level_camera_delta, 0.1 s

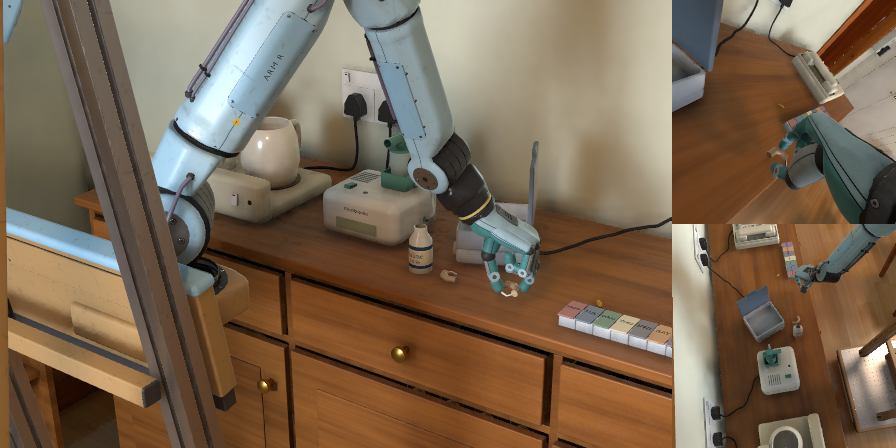R 249 738 1471, 0 100 0, 100 0 -6, 11, tips 15 28 124, 16 66 125, 6 43 68, -10 40 61, -21 40 55. Camera 1641, -1 39 92, 100 3 0

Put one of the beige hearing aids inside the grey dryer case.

R499464501500500500489t502519494i502481494m500500497r500500498l500500499
